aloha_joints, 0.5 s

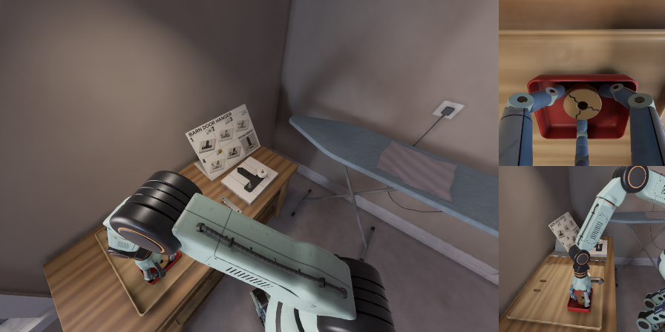R joints -50 55 87 -10 34 -27, 329 438 24, 0 0 -100, 8 100 0, 60, tips 0 -38 146, 33 19 146, -33 19 146. Torso joints 282. Base. Camera 43 177 790, 60 -27 -75, -42 -91 0
[-0.875, 0.962, 1.518, -0.175, 0.589, -0.469, 0.42, 0.000, -0.038, 0.146, 0.033, 0.019, 0.146, -0.033, 0.019, 0.146, 0.282, 0.000, 0.000, 0.000]

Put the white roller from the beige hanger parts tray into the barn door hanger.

[-0.878, 0.923, 1.533, -0.169, 0.614, -0.473, 0.43, 0.000, -0.039, 0.147, 0.033, 0.019, 0.146, -0.034, 0.020, 0.147, 0.282, 0.000, 0.000, 0.000]
